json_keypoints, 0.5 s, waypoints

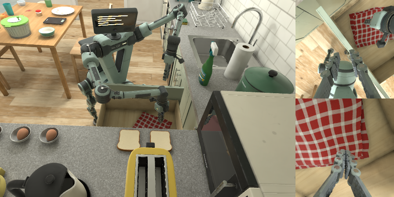R 618 -61 721, 8 0 -100, 8 100 1, 0. L 499 83 945, 5 -14 -99, 35 -92 15, 27. Camera 1059 -709 1686, -47 53 -70, 70 71 6
{"right": {"points": [607.8, -60.8, 841.0, 617.0, -71.0, 721.4, 618.6, -50.7, 721.5]}, "left": {"points": [493.3, 99.5, 1064.1, 507.1, 61.1, 948.8, 490.4, 104.6, 941.9]}}

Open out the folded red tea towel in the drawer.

{"right": {"points": [617.9, -27.9, 811.2, 643.8, -54.7, 693.6, 640.1, 1.5, 693.5]}, "left": {"points": [493.1, 100.0, 1064.0, 507.1, 61.4, 948.8, 490.5, 104.9, 941.8]}}
